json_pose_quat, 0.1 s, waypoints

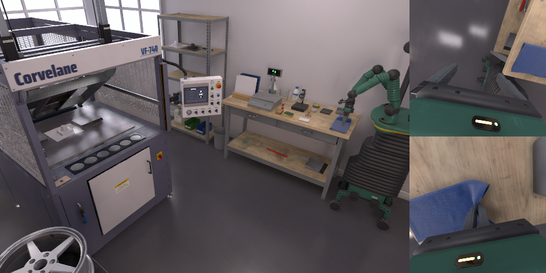R 427 -123 48, 0 5 -100, -6 -100 -5, 7. L 373 354 214, 0 0 -100, -1 -100 0, 110. Base. Camera 165 2800 1276, 50 -70 -50, -81 -58 0
{"right": {"position": [0.427, -0.123, 0.048], "rotation": [0.024, -0.999, 0.032, -0.001], "gripper": 0.007}, "left": {"position": [0.373, 0.354, 0.214], "rotation": [0.001, 1.000, -0.003, 0.001], "gripper": 0.110}, "base": [0.000, 0.000, 0.000]}

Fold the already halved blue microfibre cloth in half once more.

{"right": {"position": [0.426, -0.088, 0.088], "rotation": [0.006, -0.999, 0.032, -0.001], "gripper": 0.004}, "left": {"position": [0.372, 0.355, 0.214], "rotation": [0.001, 1.000, -0.005, 0.002]}}
